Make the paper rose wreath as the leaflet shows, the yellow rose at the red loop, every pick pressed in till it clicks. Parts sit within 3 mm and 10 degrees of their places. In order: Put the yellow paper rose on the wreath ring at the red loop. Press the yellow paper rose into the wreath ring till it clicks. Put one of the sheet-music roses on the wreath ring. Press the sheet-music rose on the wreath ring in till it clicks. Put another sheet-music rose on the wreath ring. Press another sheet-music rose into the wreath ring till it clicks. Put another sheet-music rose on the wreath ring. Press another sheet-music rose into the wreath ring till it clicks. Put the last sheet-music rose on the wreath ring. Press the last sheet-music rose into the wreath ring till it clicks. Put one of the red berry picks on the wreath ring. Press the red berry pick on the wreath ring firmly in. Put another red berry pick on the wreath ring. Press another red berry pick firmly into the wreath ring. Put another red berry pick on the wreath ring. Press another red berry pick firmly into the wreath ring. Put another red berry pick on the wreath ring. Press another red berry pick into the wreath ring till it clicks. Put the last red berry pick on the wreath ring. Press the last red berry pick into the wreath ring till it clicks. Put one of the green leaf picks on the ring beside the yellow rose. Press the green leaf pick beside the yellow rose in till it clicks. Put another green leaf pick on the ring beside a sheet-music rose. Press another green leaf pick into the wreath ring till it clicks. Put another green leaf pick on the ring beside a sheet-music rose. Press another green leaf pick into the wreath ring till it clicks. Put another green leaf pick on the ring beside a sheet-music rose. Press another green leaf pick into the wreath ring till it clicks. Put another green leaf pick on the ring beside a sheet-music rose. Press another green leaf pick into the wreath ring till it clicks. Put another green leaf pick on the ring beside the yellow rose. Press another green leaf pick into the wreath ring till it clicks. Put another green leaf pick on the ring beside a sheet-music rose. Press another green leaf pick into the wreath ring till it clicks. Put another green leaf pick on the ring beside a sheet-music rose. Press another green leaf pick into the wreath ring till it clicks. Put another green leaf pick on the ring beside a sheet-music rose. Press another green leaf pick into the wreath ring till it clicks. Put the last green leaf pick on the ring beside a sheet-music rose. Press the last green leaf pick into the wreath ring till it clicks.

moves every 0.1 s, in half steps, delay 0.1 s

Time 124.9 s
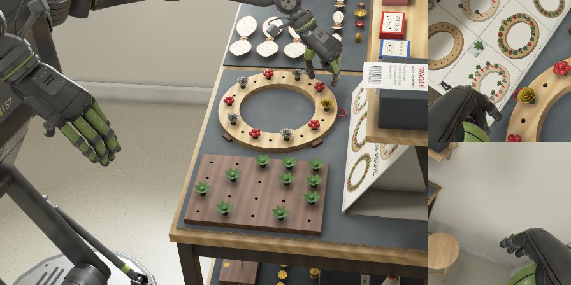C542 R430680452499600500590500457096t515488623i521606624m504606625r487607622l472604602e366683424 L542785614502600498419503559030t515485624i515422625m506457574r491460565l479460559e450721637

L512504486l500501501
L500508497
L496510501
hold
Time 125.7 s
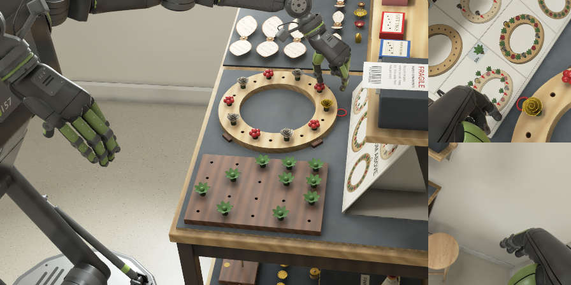C542 R430680451499600500590500457096t515488623i521606624m504606625r487607622l472604602e366683424 L546786610502600499419502559031t515486624i515422625m506457574r491460566l478461560e454722629

hold
L492486496t501497500
L488466486
L473458465499496498500t500499500
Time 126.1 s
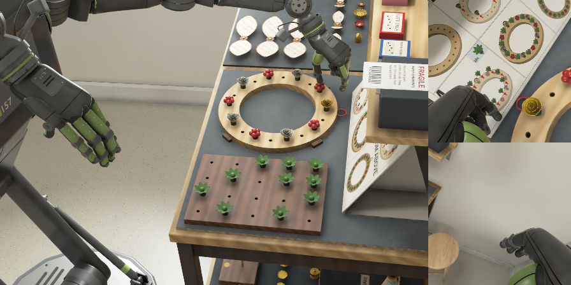C542 R431680451499600500590501457096t515488623i521606624m504606625r487607622l472604602e366683424 L545786610501600499419502559030t515485624i515422625m506457574r491460566l478461560e454722630

L452468441t500501500
L439482426499496498500
L437492417499496498500e485480527
L437496412499496498500
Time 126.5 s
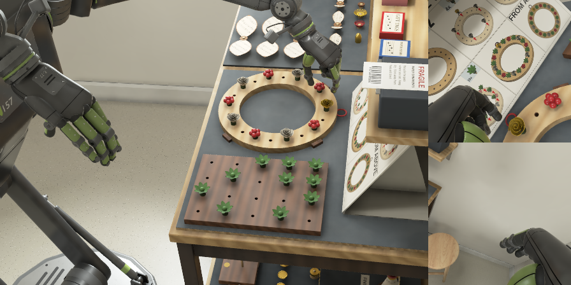C542 R430680452499600500590500457096t515488623i521606624m504606625r487607622l472604602e366683424 L536780597503600499418503557030t515484624i515422625m506457574r491460566l478461560e448716642

L438496414498496501500
L436498415498494501500
L436498415
L436496415500496500500
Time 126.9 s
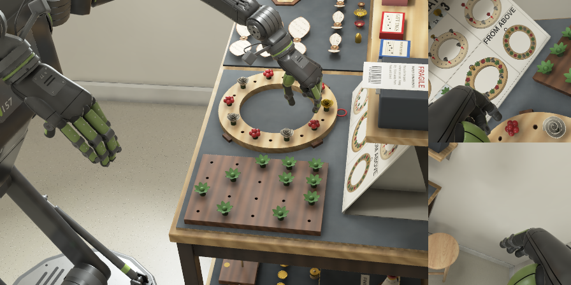C542 R431680451499600500590501457096t515488623i521606624m504606625r487607622l472604602e366683424 L522780578503600498416503554030t515484624i515422625m506457574r491460566l478461560e447715643

L439496416500494500500
L439498416499494498500e518510470
L436498415
L437496417498496501500
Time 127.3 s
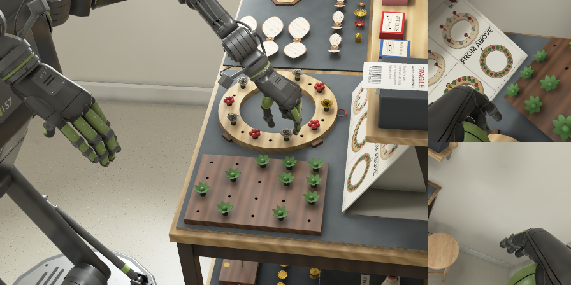C542 R430680451499600500591501457096t515488623i521606624m504606625r487607622l472604602e366683424 L511780562504600499414504551030t515484624i515422625m506457574r491460566l478461560e450717639

L437498417498494501500
L437498417
L437498417500496500500e524520437
L437498417500496500500e524518430
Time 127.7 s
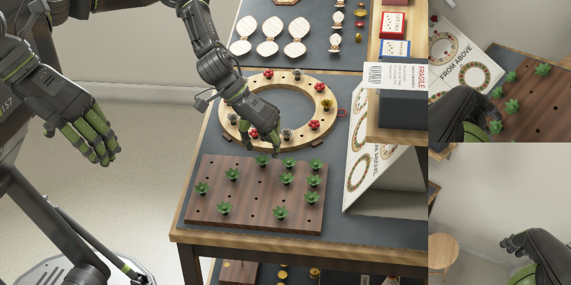C542 R430680451499600500590501457096t515488623i521606624m504606625r487607622l472604602e366683424 L496780541504600498413504548030t515484624i515422625m506457574r491460566l478461560e455722626

L439496416499496498500e522518424
L438498419499496498500
L441498422500496500500
L451498437500496500500
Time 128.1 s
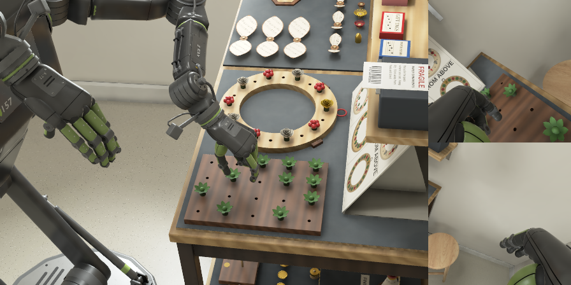C542 R430680451499600500590501457096t515488623i521606624m504606625r487607622l472604602e366683424 L485780525505600497411505546030t515484624i515422625m506457574r491460566l478461560e459726614

L466498455
L482498478
L492498496
hold
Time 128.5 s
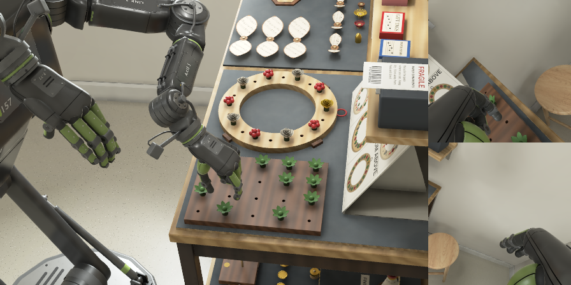C542 R430680451499600500590501457096t515488623i521606624m504606625r487607622l472604602e366683424 L477780514505600498410505544030t515484624i515422625m506457574r491460566l478461560e459729603

hold
hold
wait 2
L500500503
hold
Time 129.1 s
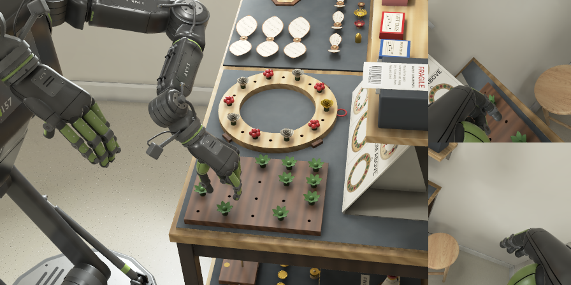C542 R430680451499600500590501457096t515488623i521606624m504606625r487607622l472604602e366683424 L477780514505600498410505544030t515484624i515422625m506457574r491460566l478461560e459729603

hold
L500498503
hold
L498506501
L497524502
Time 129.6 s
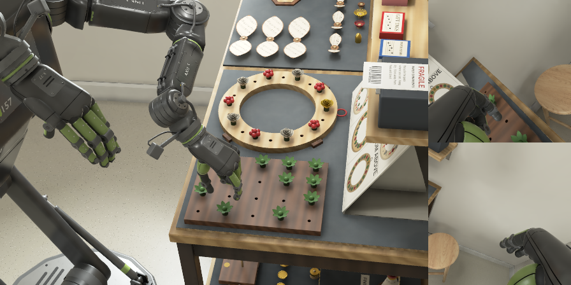C542 R430680451499600500590501457096t515488623i521606624m504606625r487607622l472604602e366683424 L477780514505600498410505544030t515484624i515422625m506457574r491460566l478461560e459729603

L495540503
L497546502e493518497
L498544501e494516495
L498534501e495514496
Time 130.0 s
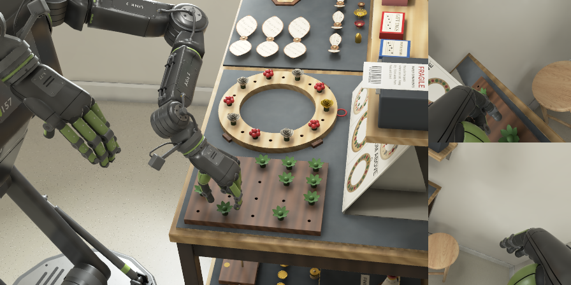C542 R430680451499600500590501457096t515488623i521606624m504606625r487607622l472604602e366683424 L477789514504600498410505544030t515484624i515422625m506457574r491460566l478461560e458733603

L498522501
L500510503
hold
hold
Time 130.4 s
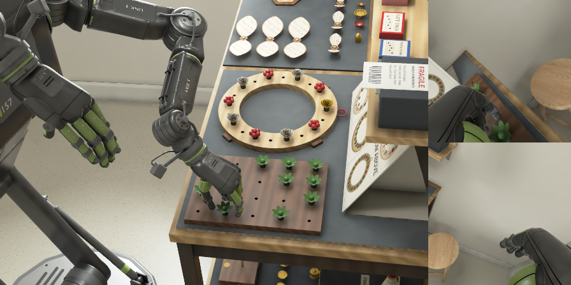C542 R430680451499600500590501457096t515488623i521606624m504606625r487607622l472604602e366683424 L477794514505600498410505544030t515484624i515422625m506457574r491460566l478461560e457735603

hold
Lt500491500i500509500
Lt500488500i500512500
Li500511500
Lt499490500i500511500
Lt499500500i500501500
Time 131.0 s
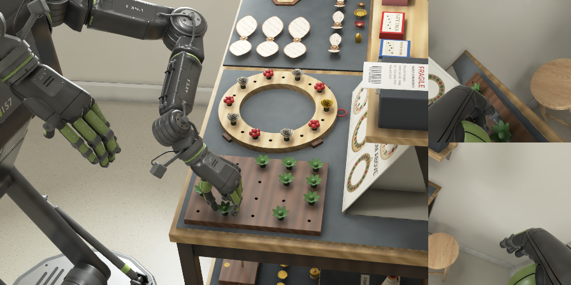C542 R430680451499600500590501457096t515488623i521606624m504606625r487607622l472604602e366683424 L477794514505600498410505544014t515473624i515433625m506457574r491460566l478461560e457735603

Lt500495499i500506499m500499499r499500498l501499498
Lt500497500i500504500m500499501r499500500l501500500
Li500504500
L498490501t500502500i500499500m500500501r500500501l500500501
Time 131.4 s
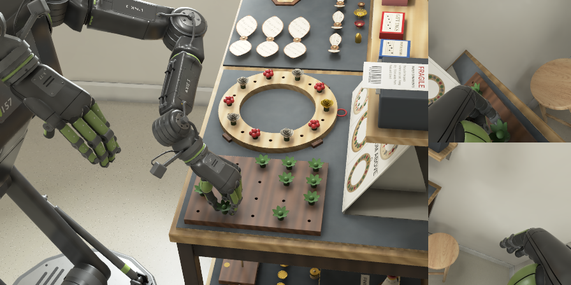C542 R430680451499600500590501457096t515488623i521606624m504606625r487607622l472604602e366683424 L477794514505600498410505544008t515470624i516437625m506456573r490460565l479461559e457735603

L498474501t501497499i500504499m500500499r500500499l501500499
L502454506t501492497i500508497m500500497r500500497l501500497
L511434516t501490497i501509497
L527434535m500500497r500500497l501499497
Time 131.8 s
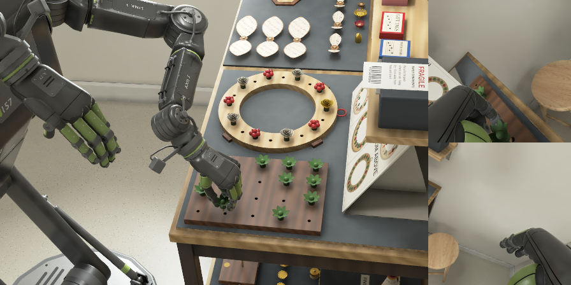C542 R430680451499600500590501457096t515488623i521606624m504606625r487607622l472604602e366683424 L477787515505600498410505544005t515468623i516441624m506456572r490460564l479461558e459731605

L547460557t500493499m500500497r500500497l501499497e503462554
L563484576m500500497
L569496581m500500497r500500497l500500498
L569500581m500500497r500499497l500500498
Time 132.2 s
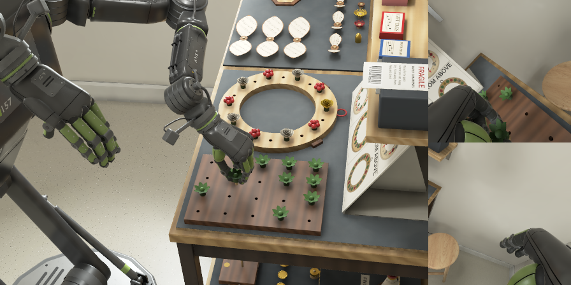C542 R430680451499600500591501457096t515488623i521606624m504606625r487607622l472604602e366683424 L486779526505600498410505544004t515467624i516441624m506456569r490460561l479460555e458725615

L567498582
L566498581m500500497r500499497l500499498e485476552
L568498580
L569498581m500500497r500499498
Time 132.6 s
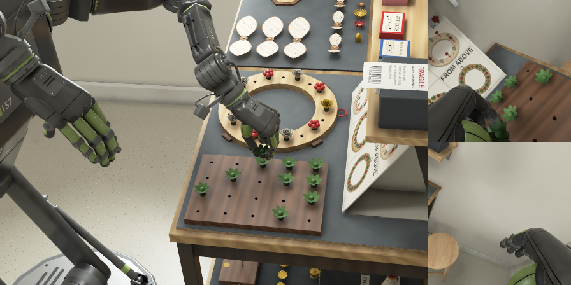C542 R430680451499600500590501457096t515488623i521606624m504606625r487607622l472604602e366683424 L502780543504600498410505544004t515467624i516441624m506456566r490459558l479460553e455721629

L566498581
L566498581m500499498r500499499l500499499
L568498580
L568498580
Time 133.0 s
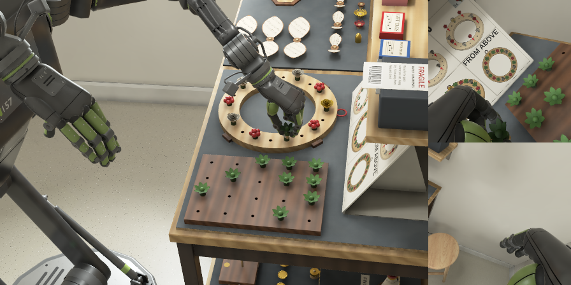C542 R430680451499600500590501457096t515488623i521606624m504606625r487607622l472604602e366683424 L517779561504600497410505544004t515467624i516441624m507456563r490458556l478459552e451718637

L568498580e499488506
L566500578
L561510574
L548524559
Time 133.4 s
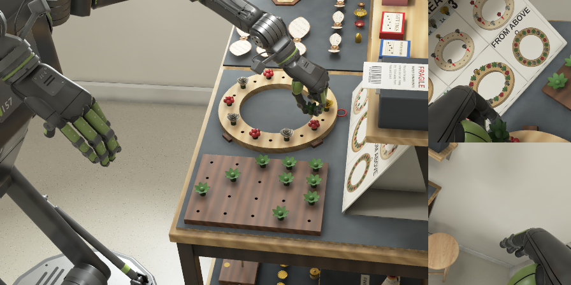C542 R431680451499600500590501457096t515488623i521606624m504606625r487607622l472604602e366683424 L532780579504600497410505544004t515467624i516441624m507455563r490458556l478458551e451716638

L526536533502500499500
L507536510
L498520501
L496502498
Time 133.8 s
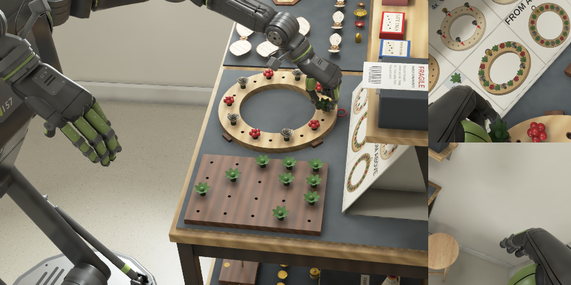C542 R431680451499600500590501457096t515488623i521606624m504606625r487607622l472604602e366683424 L539787587504600498410505544004t515467624i516441624m507455563r490458556l478458551e452719635

hold
hold
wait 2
L498496497
hold
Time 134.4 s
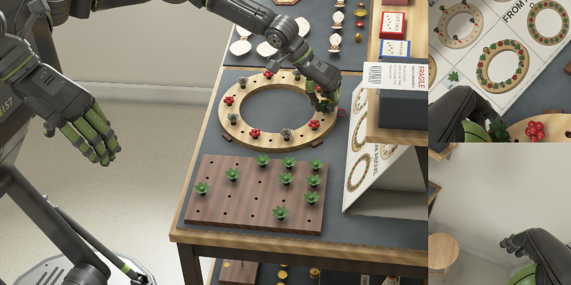C542 R431680451499600500590501457096t515488623i521606624m504606625r487607622l472604602e366683424 L539788587505600498410505544004t515467624i516441624m507455563r490458556l478458551e452720635

L496496498
hold
hold
L496504501
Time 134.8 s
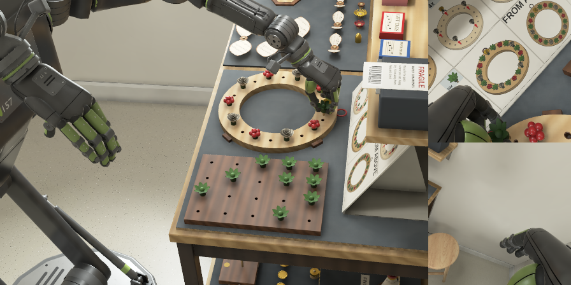C542 R431680451499600500590501457096t515488623i521606624m504606625r487607622l472604602e366683424 L539787587505600498410505544004t515467624i516441624m507455563r490458556l478458551e452720635

L495510503t501493498i500506499r499499500
L495512503
L496508501
L496508498
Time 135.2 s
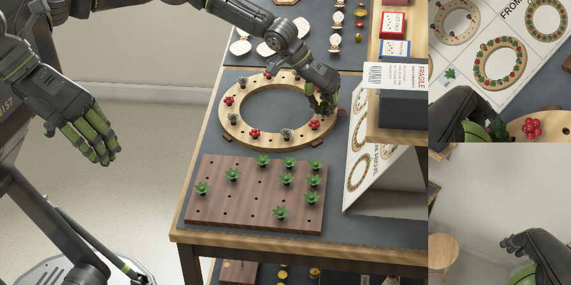C542 R431680451499600500590501457096t515488623i521606624m504606625r487607622l472604602e366683424 L538790587505600498410505544004t515467624i516440625m507455563r490457556l478458551e451721635

L497508500
L497504500
L497500500
L497500500
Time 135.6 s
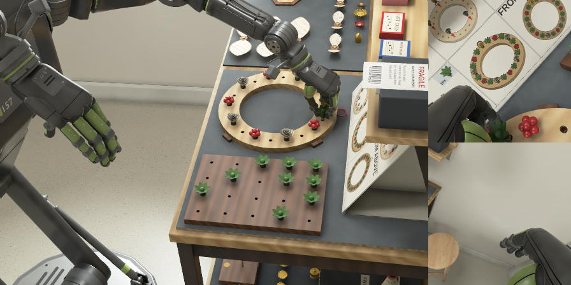C542 R431680451499600500590501457096t515488623i521606624m504606625r487607622l472604602e366683424 L538792587505600498410505544004t515467623i516440625m507455563r490457556l478458551e451721635

L497500500
L497500500
L497500500
hold
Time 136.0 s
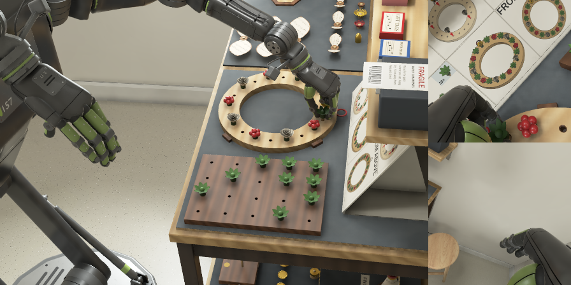C542 R431680451499600500590501457096t515488623i521606624m504606625r487607622l472604602e366683424 L538792587505600498410505544004t515467623i516440625m507455563r490457556l478458551e451722634

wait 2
Lt500497499i500504499
Lt499500500i500501500
Lt500502500i500498500
Lt500504500i499496500l501500500
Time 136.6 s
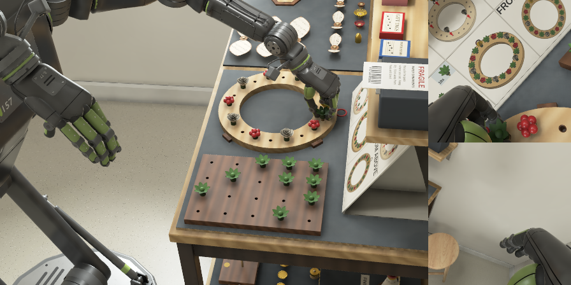C542 R431680451499600500590501457096t515488623i521606624m504606625r487607622l472604602e366683424 L538793587505600498410505544006t515468624i516440625m507455563r490457556l477458551e451722634

Lt501511500i500488500m500500502r500501502l500500501
Lt500516500i499483500m500503504r500500504l500500503
Lt500512500i500487500m500501505r500501505l501501503
Lm500500506r500501503l501502506
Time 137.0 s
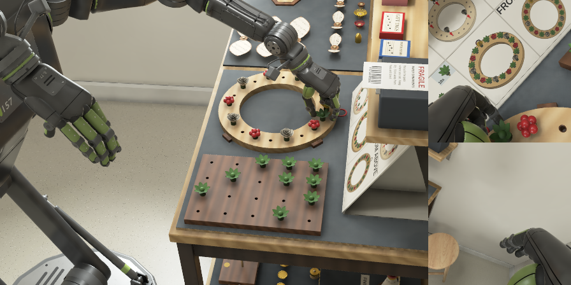C542 R431680451499600500590501457096t515488623i521606624m504606625r487607622l472604602e366683424 L538793587505600498410505544024t515480624i515426625m507457565r490457559l477458553e451722634

Lm500500506r501503504
Lt500501501m500500506r500502504l500500503
L497492500l500500502
L499484498r500500502
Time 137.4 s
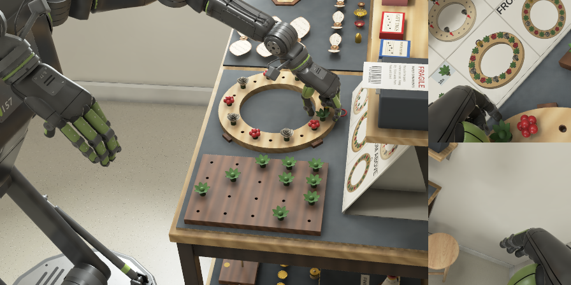C542 R431680451499600500590501457096t515488623i521606624m504606625r487607622l472604602e366683424 L538793587505600498410505544030t515484624i515422625m507457573r490460564l478460558e451722634

L497474500r500500502
L494468499
L482472505l501501501
L463484516
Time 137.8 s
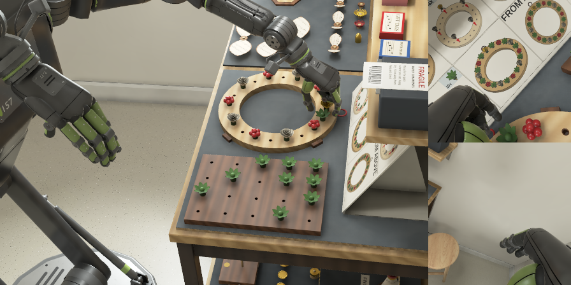C542 R431680451499600500590501457096t515488623i521606624m504606625r487607622l472604602e366683424 L538787587505600498410505544030t515484625i515422625m507456574r490460566l478460559e451720636

L459498521
L472504512
L488508504e500496503
L494512499
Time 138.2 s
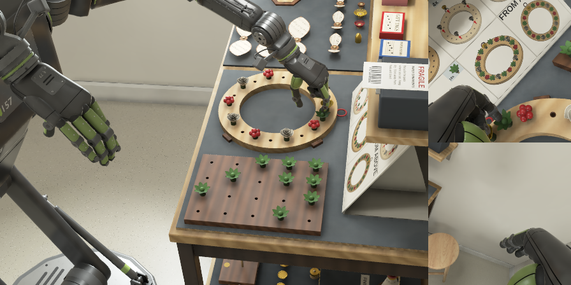C542 R430680452499600500590500457096t515488623i521606624m504606625r487607622l472604602e366683424 L531788590505600498410506544030t515484625i515422625m507456574r490460566l479461560e447718643

L497508500
hold
Li500499501
Li500499501
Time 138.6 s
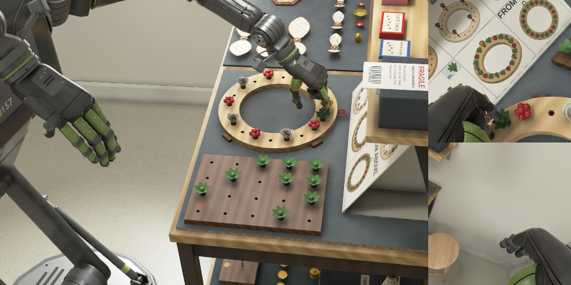C542 R430680451499600500590501457096t515488623i521606624m504606625r487607622l472604602e366683424 L531789591505600497410506544030t515484625i515423625m507456574r490460566l479461560e447718643

hold
L496492498501502502500i500498501
L495470496501504502500
L491454477500510500500i500499500
L478456444500516500500i500501499
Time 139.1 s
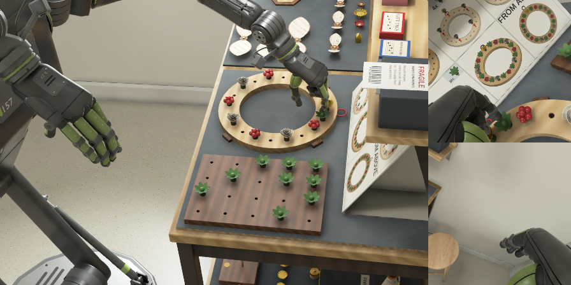C542 R431680451499600500590501457096t515488623i521606624m504606625r487607622l472604602e366683424 L531785590505600498411505546031t515484625i515421626m507456574r490460566l479461560e447717643

L469468417500522500500
L465484405500526500500
L464496403500526500500
L464498403500524500500e526506457
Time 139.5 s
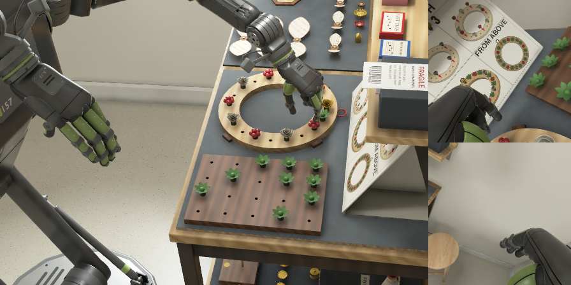C542 R430680451499600500590500457096t515488623i521606624m504606625r487607622l472604602e366683424 L525780572504600497420506560030t515484625i515422625m507456574r490460566l479461560e449716640

L465498405500524500500e525502456
L464496403500524500500
L463498404500524500500
L466496409500524500500
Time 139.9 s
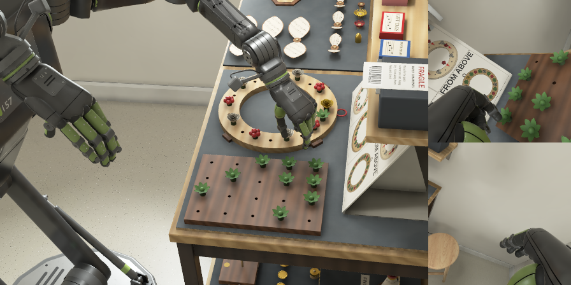C542 R431680451499600500590501457096t515488623i521606624m504606625r487607622l472604602e366683424 L518780550504600497433505574030t515484625i515422625m507456574r490460566l479461560e454718631

L472496422500522500500
L479498442500516500500
L485498464497508500500
hold
